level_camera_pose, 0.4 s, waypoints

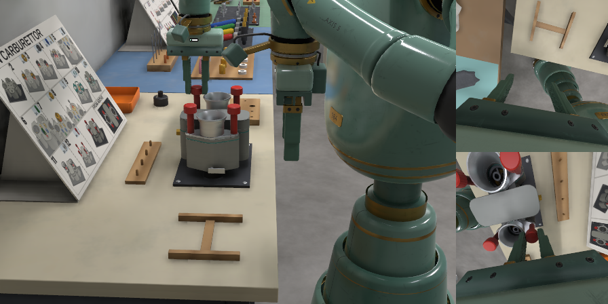R -68 379 1198, 0 100 0, -100 0 6, 23. L 89 335 802, 0 100 0, 6 0 100, 72. Base. Camera 529, 0 40 92, 100 1 0
R483595549500600500400500506023 L522584450500600500506500600072 B500500500

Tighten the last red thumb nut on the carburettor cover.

R483595550500600500414500552017 L522584451501600500506500600072
